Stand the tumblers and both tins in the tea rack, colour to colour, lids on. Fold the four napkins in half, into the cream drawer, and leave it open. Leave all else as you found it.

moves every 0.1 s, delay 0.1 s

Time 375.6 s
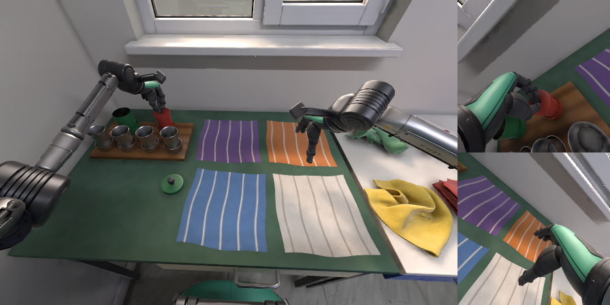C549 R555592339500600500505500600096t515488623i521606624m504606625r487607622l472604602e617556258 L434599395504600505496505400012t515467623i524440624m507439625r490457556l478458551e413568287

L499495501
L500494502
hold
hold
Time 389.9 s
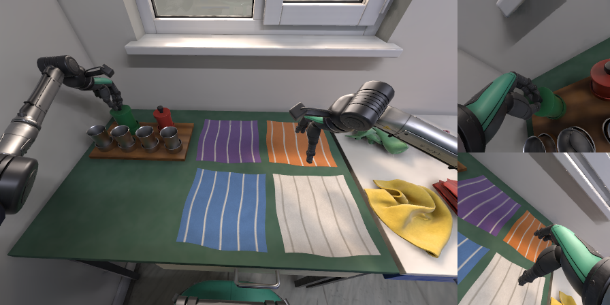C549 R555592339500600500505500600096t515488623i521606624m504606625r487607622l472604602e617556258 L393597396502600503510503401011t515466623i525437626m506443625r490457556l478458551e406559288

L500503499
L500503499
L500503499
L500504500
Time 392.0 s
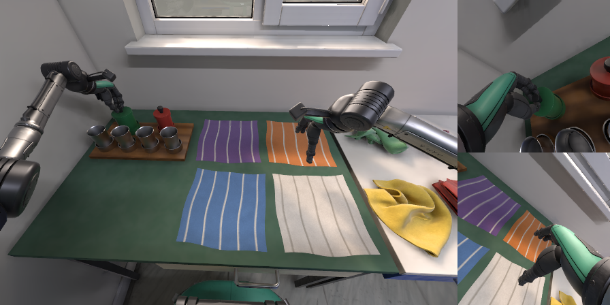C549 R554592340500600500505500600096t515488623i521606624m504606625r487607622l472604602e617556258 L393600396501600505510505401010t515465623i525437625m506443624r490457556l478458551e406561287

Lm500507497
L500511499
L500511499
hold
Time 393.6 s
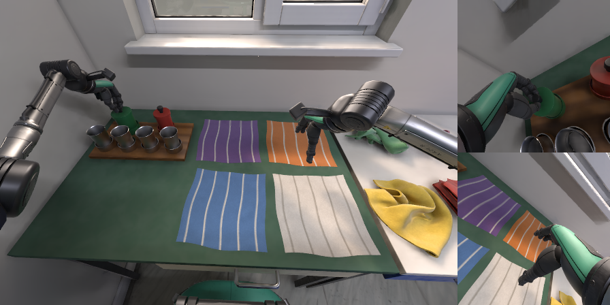C549 R555592339500600500505500600096t515488623i521606624m504606625r487607622l472604602e617556258 L393599395502600503510503401010t516466624i522436625m506444624r490457556l478458551e406560287

Lt501480493i499518493m501501500
Lt500482494i500517494m501499501
Lt499481493
hold
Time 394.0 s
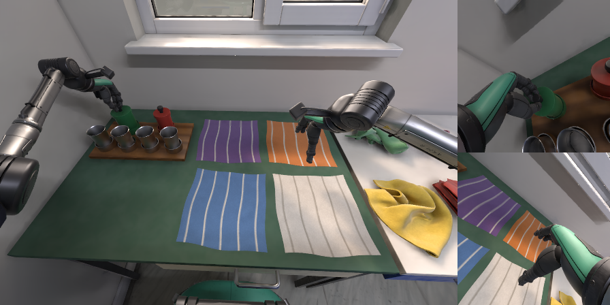C549 R555592339500600500505500600096t515488623i521606624m504606625r487607622l472604602e617556258 L393598396501600503510503401011t516466624i525437625m506443625r490457556l478458551e406560287

Lm500502499
hold
hold
Lt503482494i496517494
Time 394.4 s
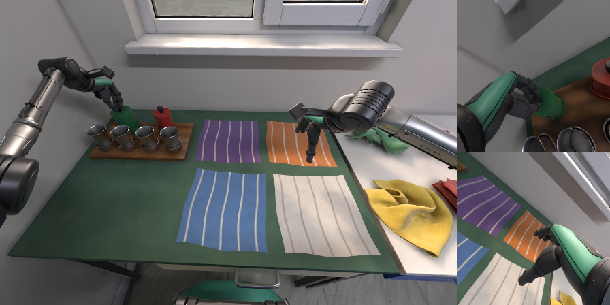C549 R555592339500600500505500600096t515488623i521606624m504606625r487607622l472604602e617556258 L393598396501600503510503401011t514465624i525437625m506443625r490457556l478458551e407560287

L500501499
L500503499
L500504499
L501504500
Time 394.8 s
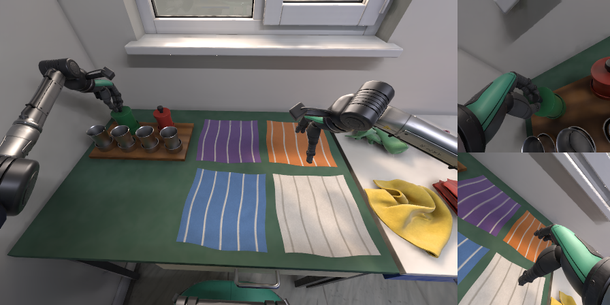C549 R555592339500600500505500600096t515488623i521606624m504606625r487607622l472604602e617556258 L393599396501600503510503401011t514466624i524437625m506443625r490457556l478458551e406560287

L501504500
L501504499
Lt504480492
L499500500t504477491i496519492m500505498
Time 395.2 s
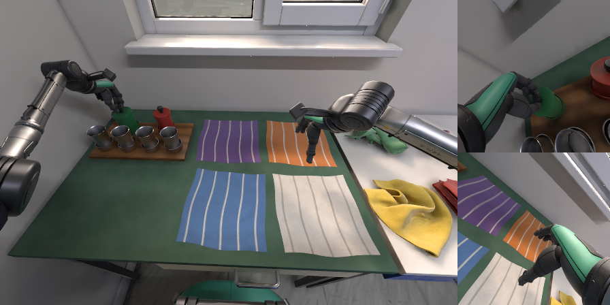C549 R554592339500600500505500600096t515488623i521606624m504606625r487607622l472604602e617556258 L393599396501600504510504401011t514466624i524437625m506443625r490457556l478458551e407560287

Lt505476490i496520492
hold
Lt504476490
hold
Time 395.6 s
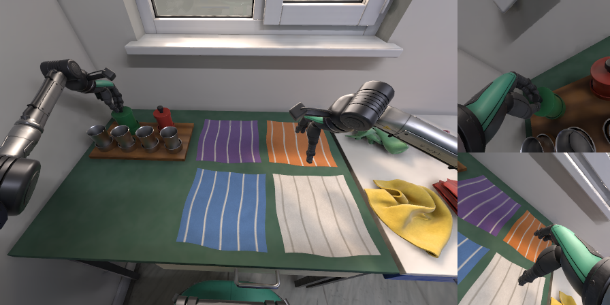C549 R555592339500600500505500600096t515488623i521606624m504606625r487607622l472604602e617556258 L393599396502600503510503401010t515465624i523436625m506444625r490457556l478458551e407560287

hold
L499500499t503483494i498515495m500503499
Lt501495499i499504499m500501500
Lt500501500i500499500m500499500
Lt500501500i499499500m500499500
Lt500502500i499499500m500498500
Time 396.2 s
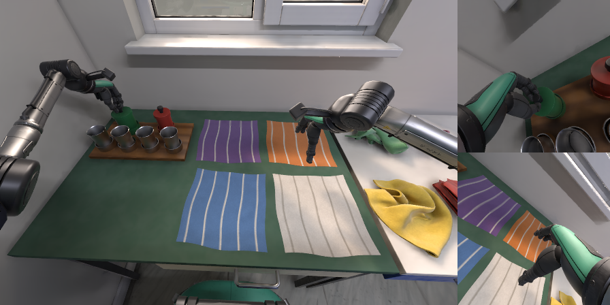C549 R555592339500600500505500600096t515488623i521606624m504606625r487607622l472604602e617556258 L393599396501600503510503401013t515467624i524434626m506443625r490457556l478458551e407560287

Lt500502500i500498500m500497500
Lt500506500i500495500m500490500r500501502l500501501
Lt500511500i500489499m500484500r500502504l500501503
Lt500513500i500489499m500485500r500503505l501502506
Li500495500r500501506
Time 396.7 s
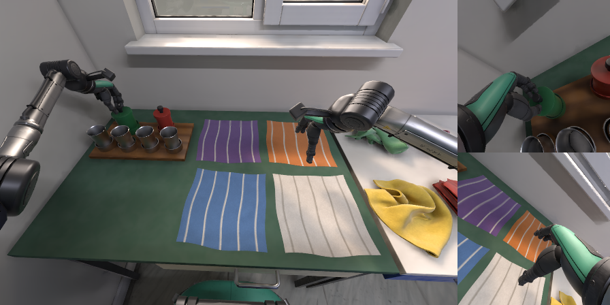C549 R555592339500600500505500600096t515488623i521606624m504606625r487607622l472604602e617556258 L393600396502600503510503401028t515474624i523428626m506432625r490458558l478459552e407560287

Li500500501l500500502
Li500502500r500500504l500500502
Lr500500502
Lr500500502
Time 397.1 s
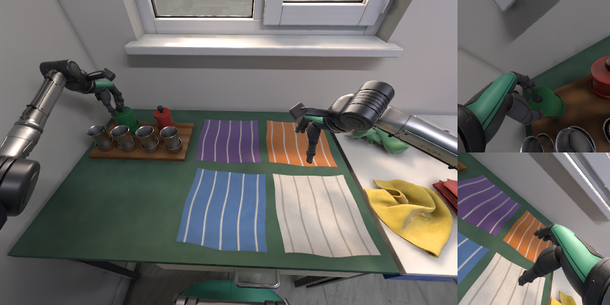C549 R555592339500600500505500600096t515488623i521606624m504606625r487607622l472604602e617556258 L393600396502600503510503401044t515483624i523424625m506423625r490460565l478460557e407560287

Ll500500502
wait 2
L500493499
L500486499
L501477498
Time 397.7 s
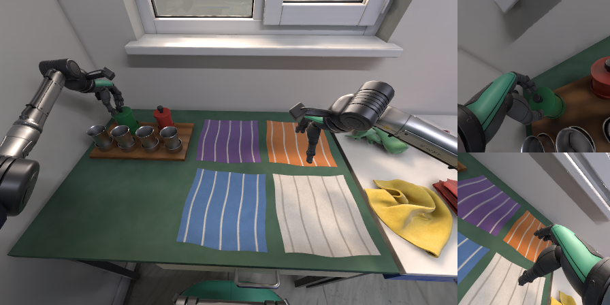C549 R555592339500600500505500600096t515488623i521606624m504606625r487607622l472604602e617556258 L393598395502600503510503401044t515483624i523424625m506423625r490459566l478461559e406560287

L504473496
L513474488
L523478479
L532485470
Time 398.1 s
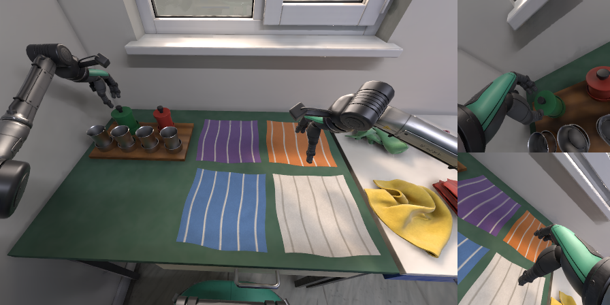C549 R555592339500600500505500600096t515488623i521606624m504606625r487607622l472604602e617556258 L397588392501600504510504401044t515483624i523424625m506423625r490459566l478461559e404560286

L536488466i500499500
L540492467499501499500
L542492470499502499500t500502500i500498500m500499500
L544495473498504499500
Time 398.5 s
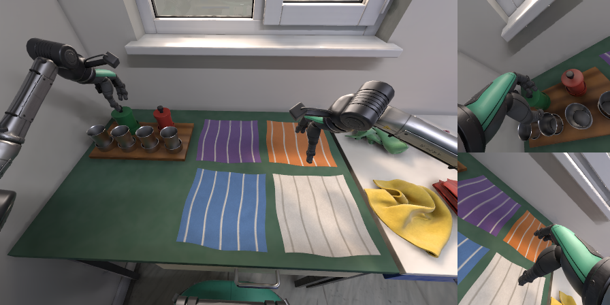C549 R555592339500600500505500600096t515488623i521606624m504606625r487607622l472604602e617556258 L413583378501600504509504400045t515483624i524423625m506423625r490459566l478461559e398568275

L545497475498506500500t500503500i500498500m500497500
L547497476498507500500
L548496477498507500500t500502500i500497500m500497500
L547496477498507500500i500498500
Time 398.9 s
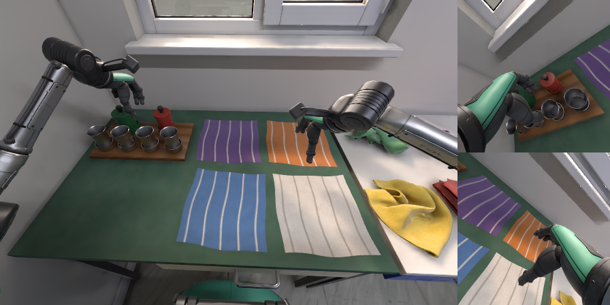C549 R555592339500600500505500600096t515488623i521606624m504606625r487607622l472604602e617556258 L429582369501600503502503400050t515486624i524421625m506420625r490459566l478461559e398570273

L547496476499507500500t500502500i500498500m500498500e505504502
L547497477499508500500t500502500i500498500
L546498478498507500500t500503500i500498500m500498500
L542498480498507500500i500498500
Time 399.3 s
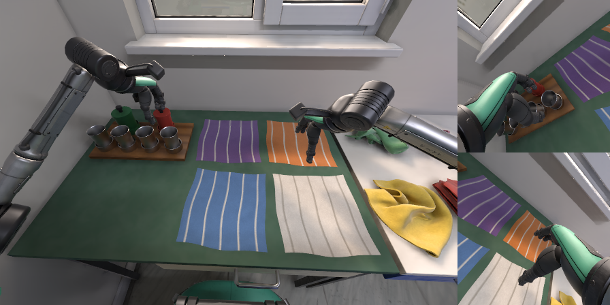C549 R555592339500600500505500600096t515488623i521606624m504606625r487607622l472604602e617556258 L448580360501600501492502400055t515488624i524418625m506418625r490459566l478461559e400572274

L538497481499506500500t500502500i500498500m500498500
L532497484499505500500
L526498487499504500500t500501500
L518499491
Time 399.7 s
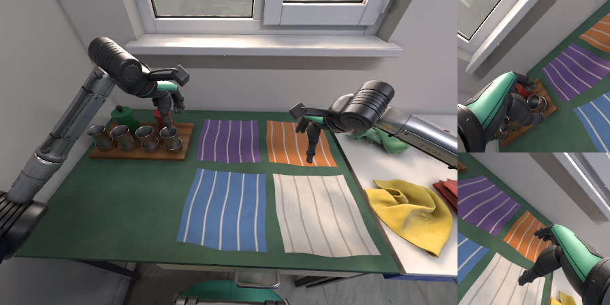C549 R555592339500600500505500600096t515488623i521606624m504606625r487607622l472604602e617556258 L462579353500600500484500401059t515490624i524416625m506416625r490459566l478461559e405574277

L512499494500502500500
L506500496
L502500498
hold
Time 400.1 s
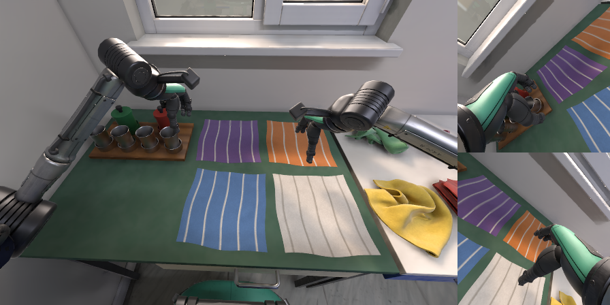C549 R555592339500600500505500600096t515488623i521606624m504606625r487607622l472604602e617556258 L467579350500600500482500402059t515490624i524416625m506416625r490459566l478461559e407575278

hold
B499499500
B496496500
B491491500
B486487500
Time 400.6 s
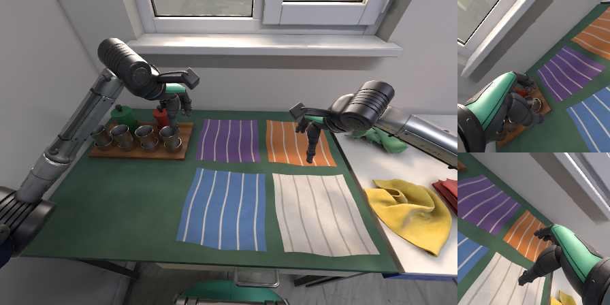C549 R555592339500600500505500600096t515488623i521606624m504606625r487607622l472604602e617556258 L467580350500600499482499402059t515490624i524416625m506416625r490459566l478461559e407575278

L502498498500500500500 B482482500
B477478499
B473473499
B469470500
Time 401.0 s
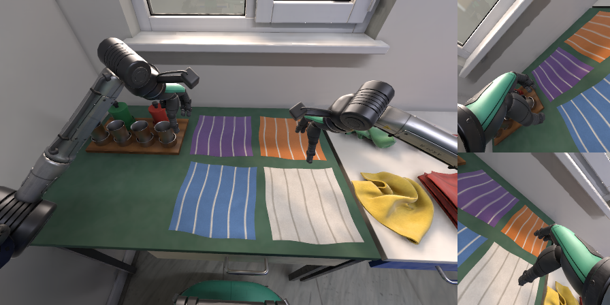C549 R555592339500600500505500600096t515488623i521606624m504606625r487607622l472604602e616556259 L467580350501600499482499402059t515490624i524416625m506416625r490459566l478461559e406575279

B466467500
B463464499
B461462499
B459460500
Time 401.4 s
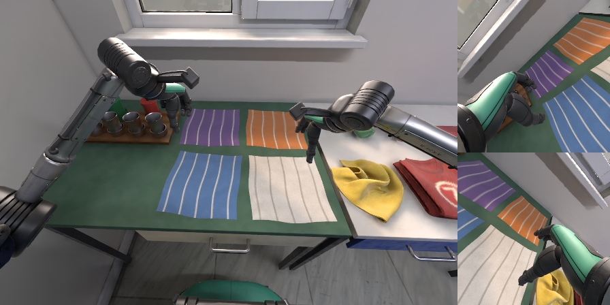C549 R555592339500600500505500600096t515488623i521606624m504606625r487607622l472604602e617556258 L467579350501600499482499402059t515490624i524416625m506416625r490459566l478461559e408575278

B457459500
B457457499
B457458499
B458458499
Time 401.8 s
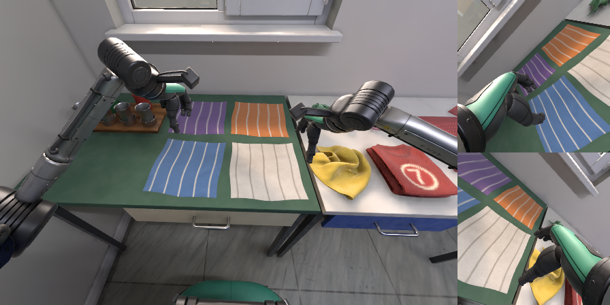C549 R555592339500600500505500600096t515488623i521606624m504606625r487607622l472604602e615556260 L467579351501600499482499402059t515490624i524416625m506416625r490459566l478461559e405575281

B458460500
B460461500
B462464500
B465466499
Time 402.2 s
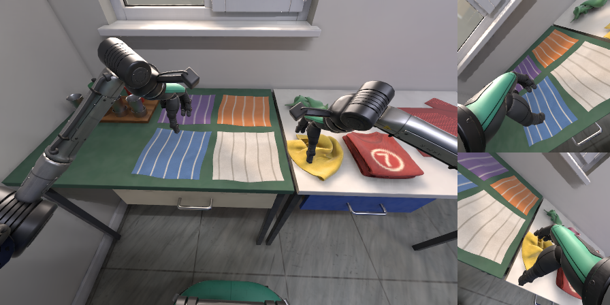C549 R555592339500600500505500600096t515488623i521606624m504606625r487607622l472604602e615556260 L467579351500600499482500402059t515490624i524416625m506416625r490459566l478461559e405575280

B468469499
B472472499
B476477500
B481481500
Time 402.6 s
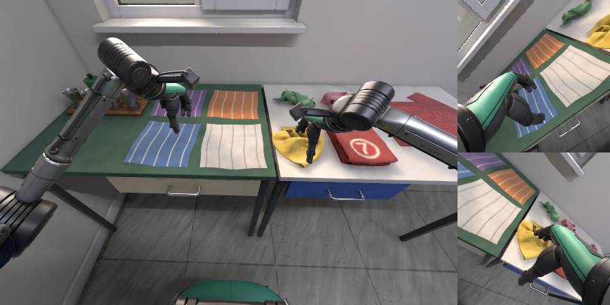C549 R554592339500600500505500600096t515488623i521606624m504606625r487607622l472604602e615556259 L467579351500600499482500402059t515490624i524416625m506416625r490459566l478461559e406575280

B485486500
B490490500
hold
hold
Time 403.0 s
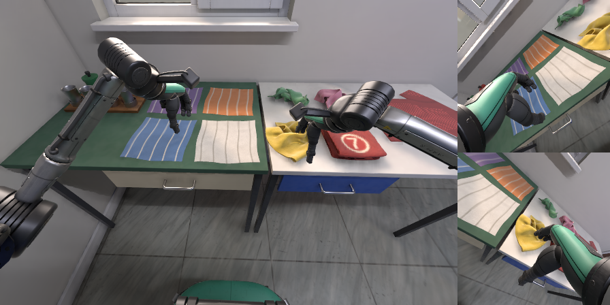C549 R554592340500600500505500600096t515488623i521606624m504606625r487607622l472604602e617556258 L467579351500600500482500402059t515490624i524416625m506416625r490459566l478461559e407575279

hold
hold
hold
hold
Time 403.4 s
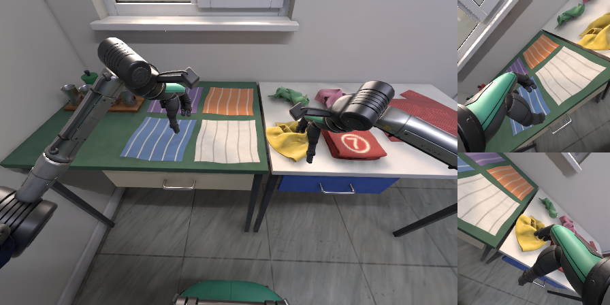C549 R555592339500600500505500600096t515488623i521606624m504606625r487607622l472604602e617556257 L467579350501600499482499402059t515490624i524416625m506416625r490459566l478461559e408575278

hold
hold
L497504496502500500500
L494508492504499499500
